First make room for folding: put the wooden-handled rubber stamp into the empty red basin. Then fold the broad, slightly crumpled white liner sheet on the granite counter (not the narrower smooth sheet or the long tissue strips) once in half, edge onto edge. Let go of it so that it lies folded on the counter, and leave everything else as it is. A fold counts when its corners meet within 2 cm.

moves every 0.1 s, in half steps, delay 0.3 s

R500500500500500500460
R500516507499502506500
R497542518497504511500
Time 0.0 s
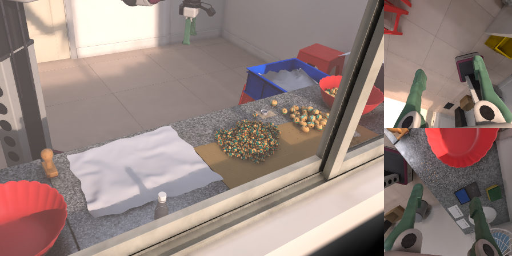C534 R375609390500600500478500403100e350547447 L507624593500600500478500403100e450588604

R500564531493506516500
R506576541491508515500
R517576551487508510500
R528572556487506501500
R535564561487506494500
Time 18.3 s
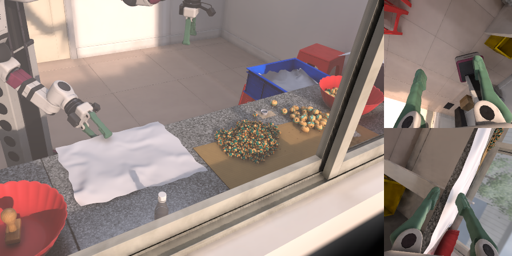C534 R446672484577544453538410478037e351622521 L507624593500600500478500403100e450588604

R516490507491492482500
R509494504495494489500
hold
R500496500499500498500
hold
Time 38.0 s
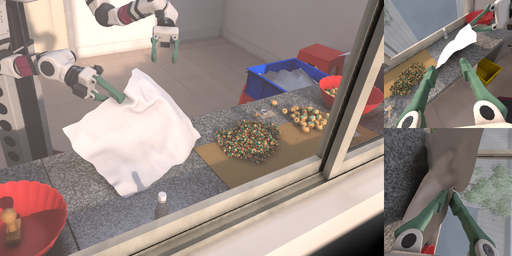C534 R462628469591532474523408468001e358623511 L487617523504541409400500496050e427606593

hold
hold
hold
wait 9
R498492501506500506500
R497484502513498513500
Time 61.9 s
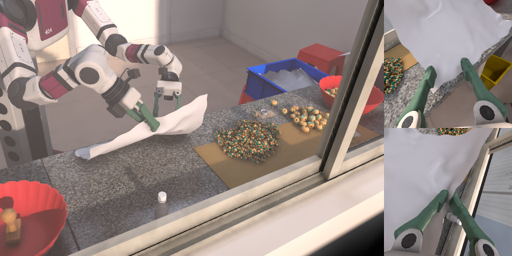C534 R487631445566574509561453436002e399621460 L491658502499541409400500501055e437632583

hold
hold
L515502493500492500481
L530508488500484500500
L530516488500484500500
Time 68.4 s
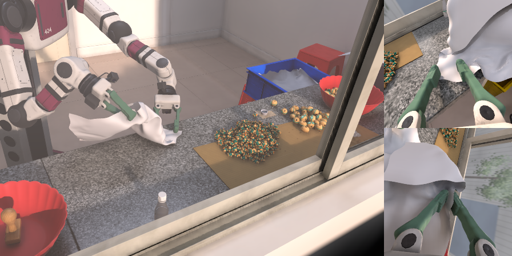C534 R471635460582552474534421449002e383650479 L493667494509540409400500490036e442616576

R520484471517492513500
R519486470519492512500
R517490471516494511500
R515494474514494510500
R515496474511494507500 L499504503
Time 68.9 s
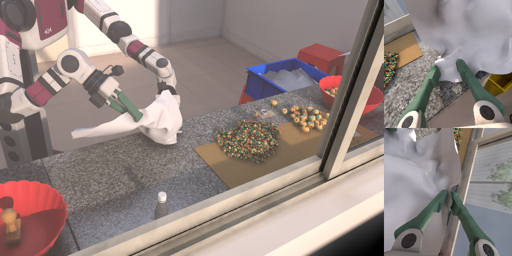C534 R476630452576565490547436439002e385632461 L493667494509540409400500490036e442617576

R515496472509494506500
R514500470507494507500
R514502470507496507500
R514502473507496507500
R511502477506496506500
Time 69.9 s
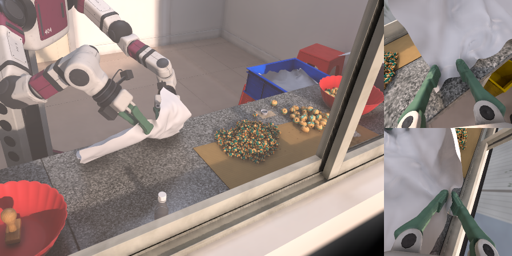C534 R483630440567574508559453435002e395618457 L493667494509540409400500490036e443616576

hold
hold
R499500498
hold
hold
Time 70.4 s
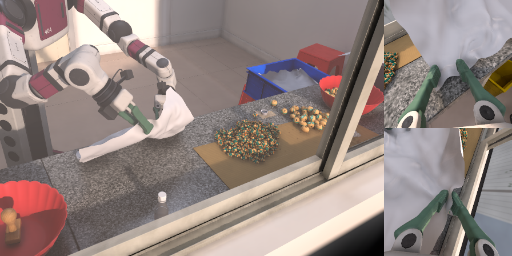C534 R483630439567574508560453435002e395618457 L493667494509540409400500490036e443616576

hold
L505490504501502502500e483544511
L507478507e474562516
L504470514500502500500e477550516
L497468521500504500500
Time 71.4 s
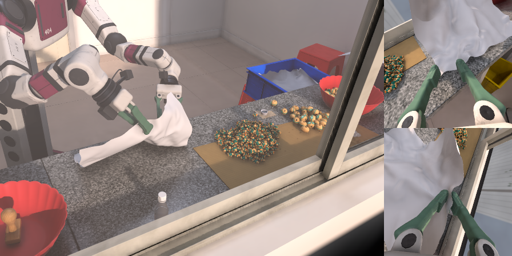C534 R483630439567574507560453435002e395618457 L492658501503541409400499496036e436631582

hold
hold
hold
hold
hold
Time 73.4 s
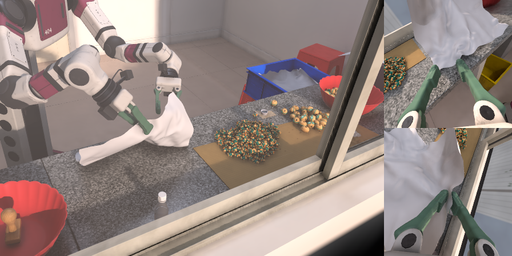C534 R483630439567574507560453435002e395618457 L491655505500541409400500500036e436634584

hold
hold
hold
hold
hold
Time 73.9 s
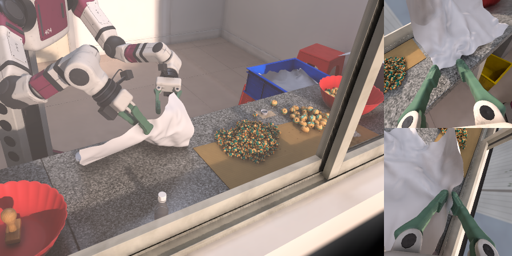C534 R483630439567574507560453435002e395618457 L491655505500541409400500500036e436634584

hold
hold
hold
hold
hold
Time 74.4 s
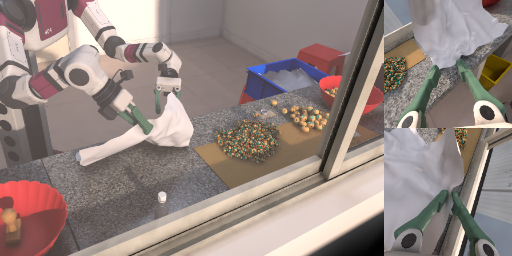C534 R483630439567574507560453435002e395618457 L491655505500541409400500500036e436634584

hold
hold
hold
hold
hold
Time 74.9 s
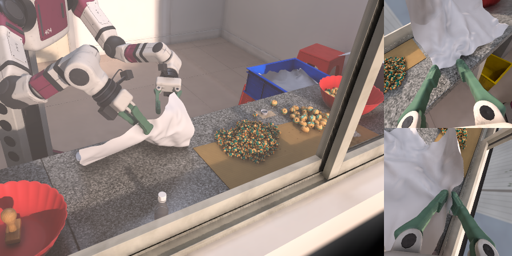C534 R483630439567574507560453435002e395618457 L491655505500541409400500500036e436634584

hold
hold
hold
hold
hold
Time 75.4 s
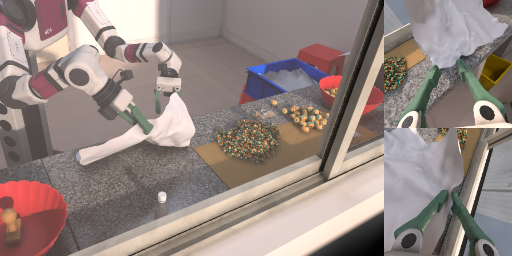C534 R483630439567574507560453435002e395618457 L491655505500541409400500500036e436634584

hold
hold
hold
hold
hold
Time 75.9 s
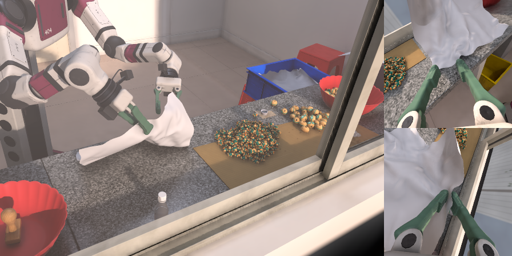C534 R483630439567574507560453435002e395618457 L491655505500541409400500500036e436634584

hold
hold
hold
hold
hold
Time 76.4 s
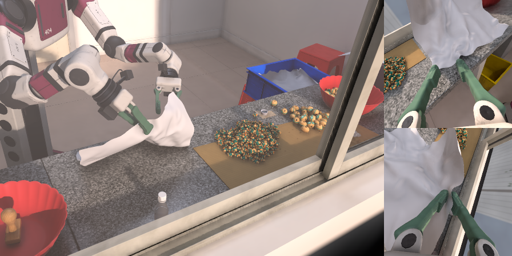C534 R483630439567574507560453435002e395618457 L491655505500541409400500500036e436634584

hold
R481494507505502504500
R465488515511502510500
R457484517512502511500
R455484518512502511500
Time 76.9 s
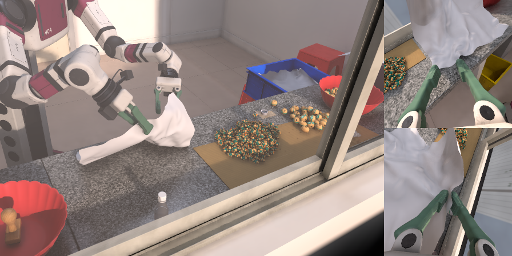C534 R481629440566575508560454434002e394618456 L491656505500541409400500500036e436634584

R458486519512502511500
R465488515512502511500
R479494508
R492498503
hold
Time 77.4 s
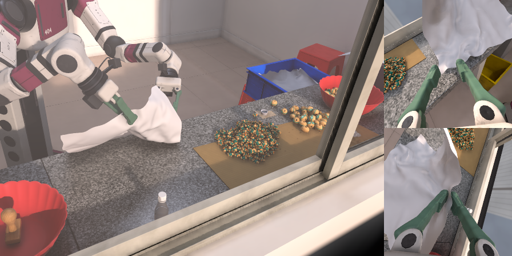C534 R470626445559580514562467428002e386613451 L491655505500541409400500500036e436634584

hold
hold
hold
R500494500 L500496500
R500484500e503484501 L500486500e503482501
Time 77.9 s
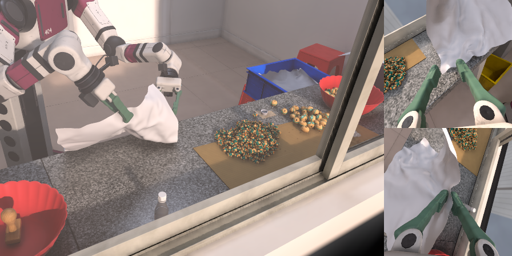C534 R469625445558580515562469428002e385612450 L491655505500541409400500500036e436634584

R500472500e501470502 L500470500e503466501
R499460503e501460502 L498458501e501458502
R499450503e502454499 L498450501e500456500
R500444500e503448498 L500444500e502454499
R500448500e502450499 L500448500e502456499
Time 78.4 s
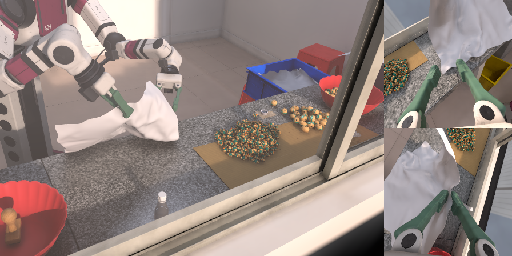C534 R469619445558580515562469428002e385606450 L491649505500541409400500500036e436628584

R500456500e500456500 L500458500e501458502
R500460500e500458500 L498462501e501458502
R500460500e500458500 L500458500e501458502
R498458501e500458500 L500458500e503458501
R498456501e500458500 L500458500e501458502
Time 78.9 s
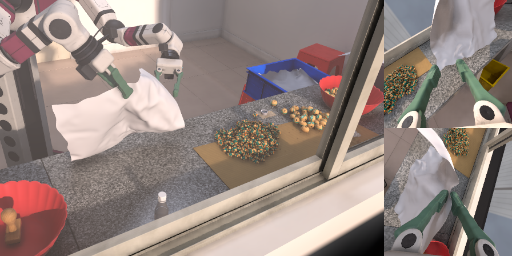C534 R469606445558580515562469428002e385593450 L491636505500541409400500500036e436616584

R500458500e500458500 L498458501e501458502
R500462500e500460500 L498462501e501458502
R500474500e498468501 L500474500e501460502
R500486500 L500488500e501478502
R500496500
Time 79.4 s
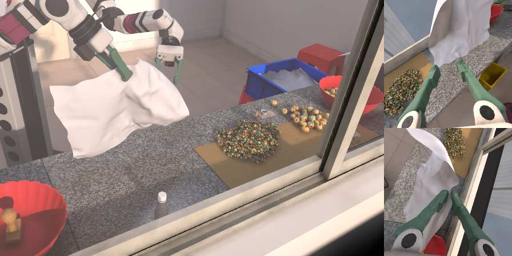C534 R469595445558580515562469428002e385584450 L491625505500541409400500500036e436607584

hold
hold
hold
hold
hold
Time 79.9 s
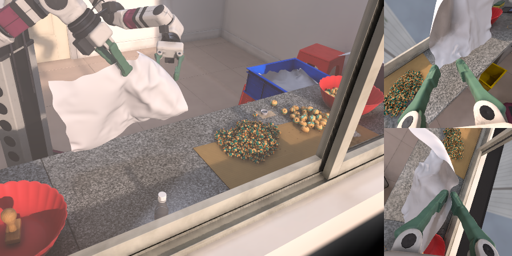C534 R469593445558580515562469428002e385579450 L491623504500541409400500500036e436601584

hold
hold
hold
hold
hold
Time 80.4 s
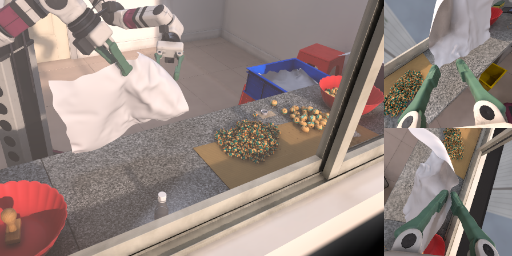C534 R469593445558580515562469428002e385579450 L491623504500541409400500500036e436601584

hold
hold
hold
hold
hold
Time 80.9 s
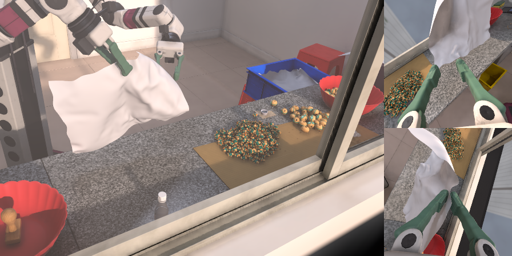C534 R469593445558580515562469428002e385579450 L491623504500541409400500500036e436601584

hold
hold
hold
hold
hold
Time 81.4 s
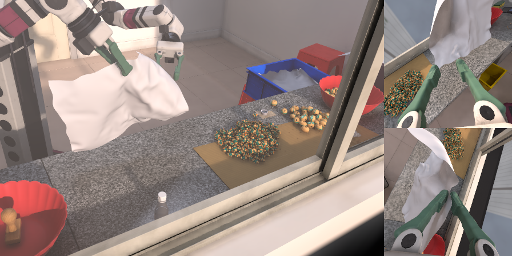C534 R469593445558580515562469428002e385579450 L491623504500541409400500500036e436601584

hold
hold
hold
hold
hold
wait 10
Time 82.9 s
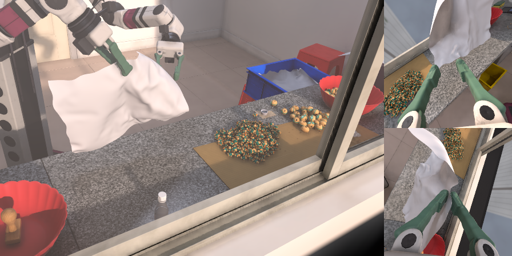C534 R469593445558580515562469428002e385579450 L491623504500541409400500500036e436601584

hold
hold
hold
hold
hold
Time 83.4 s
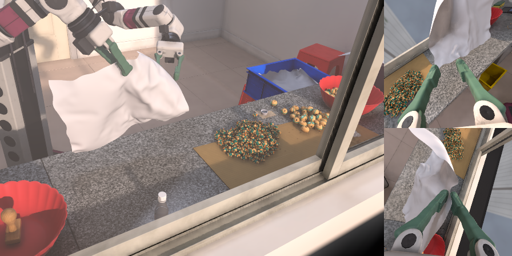C534 R469593445558580515562469428002e385579450 L491623504500541409400500500036e436601584

hold
hold
hold
hold
hold
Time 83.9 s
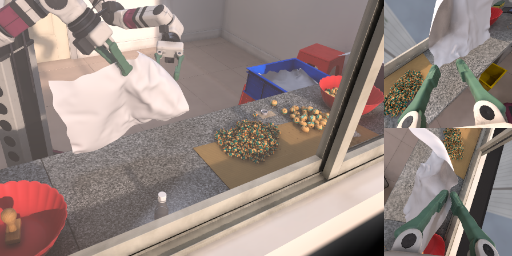C534 R469593445558580515562469428002e385579450 L491623504500541409400500500036e436601584

hold
hold
hold
hold
hold
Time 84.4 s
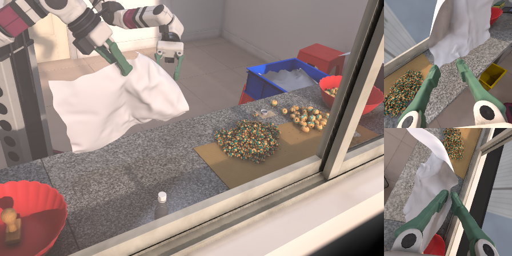C534 R469593445558580515562469428002e385579450 L491623505500541409400500500036e436601584

hold
hold
hold
hold
hold
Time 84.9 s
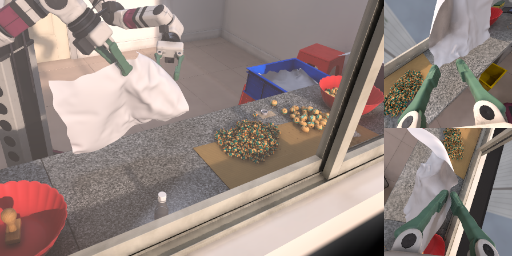C534 R469593445558580515562469428001e385579450 L491623504500541409400500500036e436601584

hold
hold
hold
hold
hold
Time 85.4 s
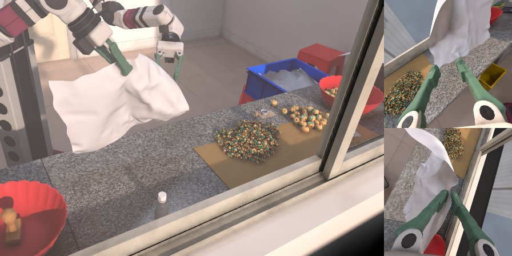C534 R469593445558580515562469428001e385579450 L491623504500541409400500500036e436601584

hold
hold
hold
hold
hold
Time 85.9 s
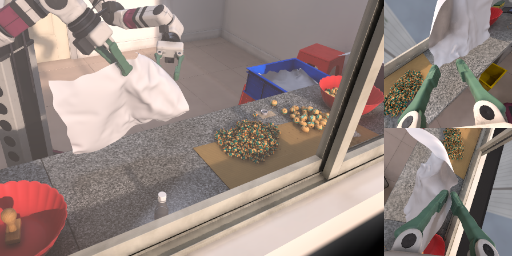C534 R469593445558580515562469428001e385579450 L491623504500541409400500500036e436601584

hold
hold
hold
hold
hold
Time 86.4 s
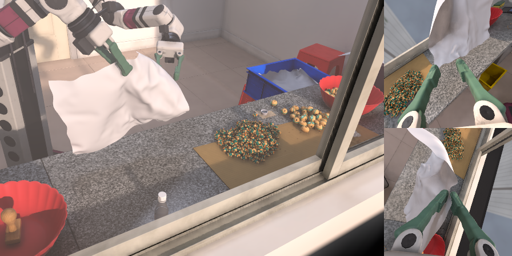C534 R469593445558580515562469428001e385579450 L491623504500541409400500500036e436601584

hold
hold
hold
hold
hold
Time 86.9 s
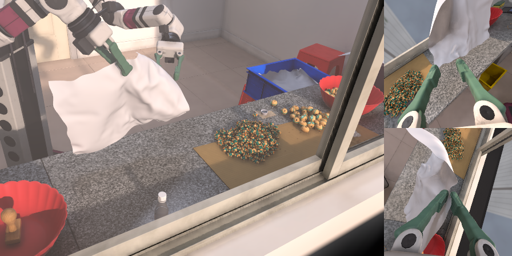C534 R469593445558580515562469428001e385579450 L491623504500541409400500500036e436601584

hold
hold
hold
hold
hold
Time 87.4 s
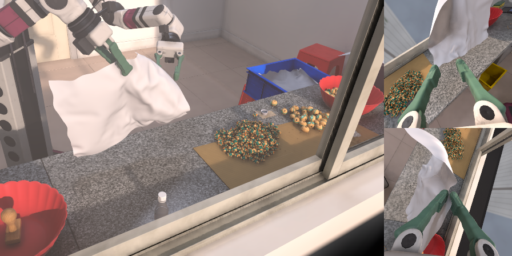C534 R469593445558580515562469428001e385579450 L491623505500541409400500500036e436601584

hold
hold
hold
hold
hold
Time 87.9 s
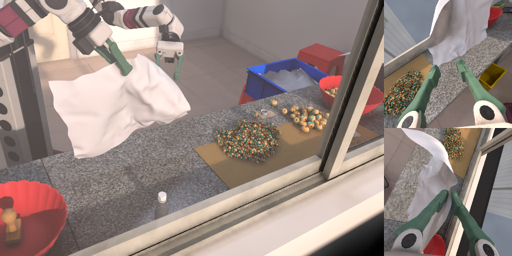C534 R469593445558580515562469428001e385579450 L491623504500541409400500500036e436601584

hold
hold
hold
hold
hold
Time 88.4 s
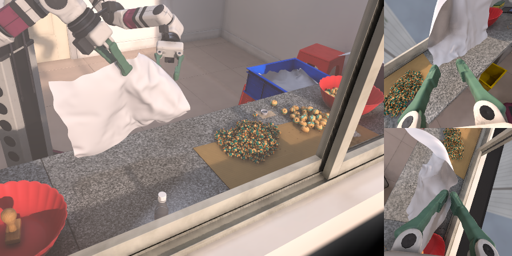C534 R469593445558580515562469428001e385579450 L491623505500541409400500500036e436601584

hold
hold
hold
hold
hold
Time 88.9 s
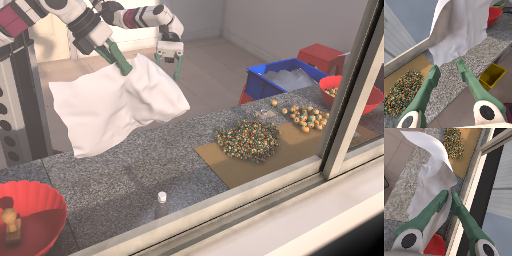C534 R469593445558580515562469428001e385579450 L491623505500541409400500500036e436601584

hold
hold
hold
hold
hold
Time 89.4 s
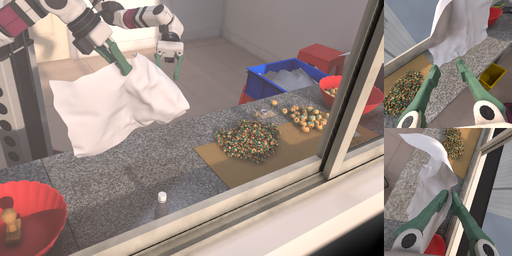C534 R469593445558580515562469428001e385579450 L491623505500541409400500500036e436601584

hold
hold
hold
hold
hold
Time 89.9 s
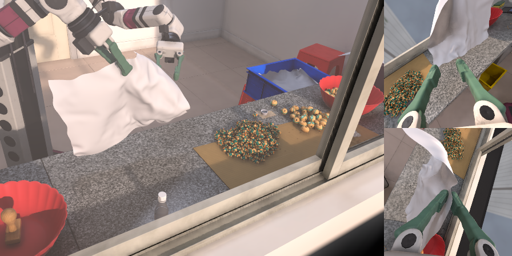C534 R469593445558580515562469428001e385579450 L491623505500541409400500500036e436601584

hold
hold
hold
hold
hold
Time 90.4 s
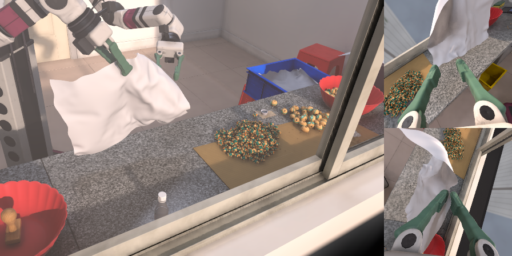C534 R469593445558580515562469428001e385579450 L491623505500541409400500500036e436601584

hold
hold
hold
hold
hold
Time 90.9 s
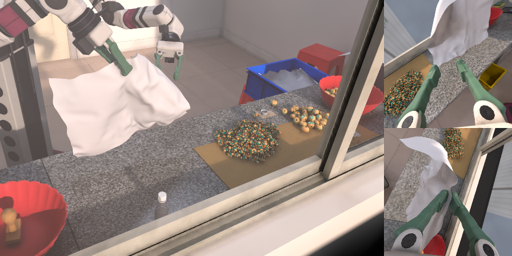C534 R469593445558580515562469428001e385579450 L491623504500541409400500500036e436601584

hold
hold
hold
hold
hold
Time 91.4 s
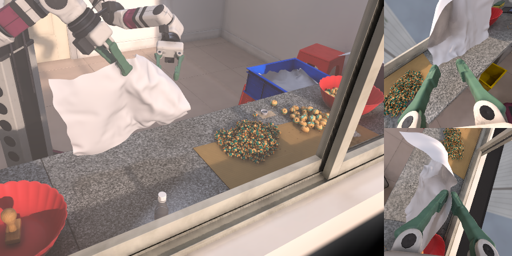C534 R469593445558580515562469428001e385579450 L491623505500541409400500500036e436601584

hold
hold
hold
hold
hold
